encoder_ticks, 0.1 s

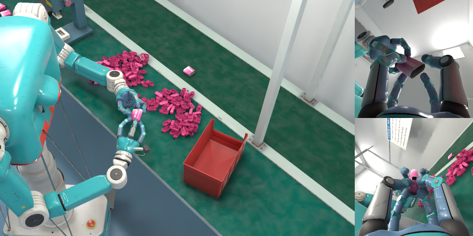R joints 10 7 -25 91 113 -49 102, 402 33 162, 21 95 24, -24 29 -93, 16, tips 0 -13 120, 16 0 122, 0 17 123, -17 0 123. L joints 2 27 -28 109 -57 28 12, 404 77 168, 48 -86 16, 86 42 -29, 42, tips 0 28 123, 28 0 123, 0 -28 123, -27 0 123. Torso joints 449. Camera 539 -938 1376, 1 64 -77, 100 2 3
2161,2122,1758,3083,3336,1492,3213,16,0,-13,120,16,0,122,0,17,123,-17,0,123,2066,2351,1733,3290,1394,2363,2183,42,0,28,123,28,0,123,0,-28,123,-27,0,123,449

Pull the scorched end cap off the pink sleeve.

2161,2122,1758,3083,3336,1492,3212,2,0,3,111,-12,0,104,0,-10,105,10,0,104,2063,2345,1725,3292,1387,2351,2180,42,0,27,123,29,0,124,0,-28,123,-27,0,123,449
